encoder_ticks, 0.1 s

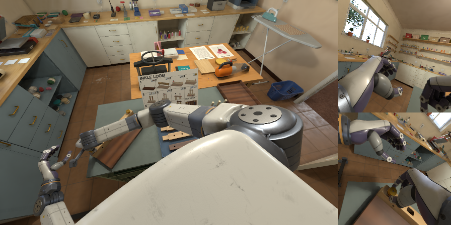R joints 53 -3 -86 68 25 -52 51, 528 188 956, 1 5 -100, 82 57 3, 10, tips 12 29 125, 17 64 125, 7 45 69, -10 42 62, -22 41 55. L joints -1 10 15 78 -56 35 116, 581 290 1006, 68 -67 -31, -70 -46 -55, 46, tips 15 -16 124, 20 -77 125, 4 -77 125, -13 -78 121, -28 -80 109. Torso joints 911. Base. Camera 107 -43 1611, 45 -34 -83, -61 -79 0
2648,2015,1064,2823,2338,1461,2623,10,12,29,125,17,64,125,7,45,69,-10,42,62,-22,41,55,2036,2157,2222,2933,1407,2452,3364,46,15,-16,124,20,-77,125,4,-77,125,-13,-78,121,-28,-80,109,911,0,0,2048

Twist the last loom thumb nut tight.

2648,2014,1064,2823,2337,1460,2624,10,15,27,125,15,66,125,7,45,69,-10,42,61,-21,41,54,2036,2157,2222,2933,1407,2452,3364,46,15,-16,124,20,-77,125,4,-78,125,-13,-77,121,-28,-80,110,911,0,0,2048
